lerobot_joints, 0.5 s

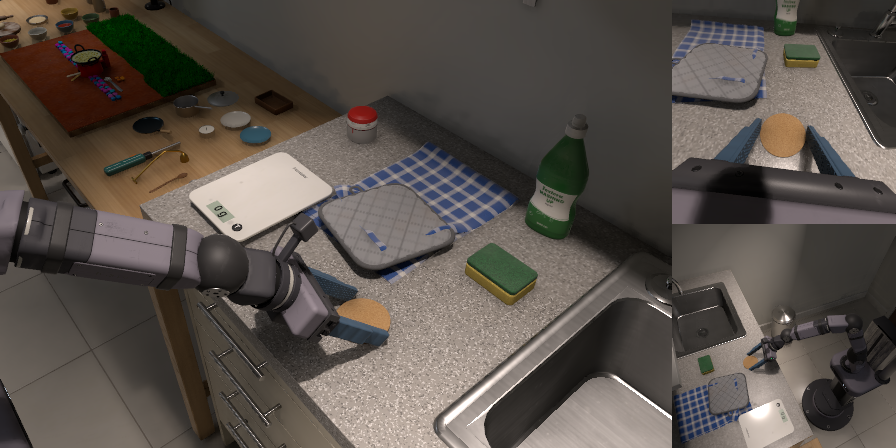R joints 25 16 101 26 20 -34, 614 -213 18, 69 -16 -70, -22 -98 0, 82. Torso joints 639. Camera 228 -628 703, 47 58 -67, 77 -63 0
{"j1.pos": 25.1, "j2.pos": 16.5, "j3.pos": 100.9, "j4.pos": 26.4, "j5.pos": 20.0, "j6.pos": -34.0, "grip.pos": 64, "t1.pos": 639.1}

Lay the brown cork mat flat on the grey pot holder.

{"j1.pos": 24.7, "j2.pos": 15.4, "j3.pos": 97.9, "j4.pos": 21.6, "j5.pos": 23.6, "j6.pos": -28.7, "grip.pos": 60, "t1.pos": 639.1}
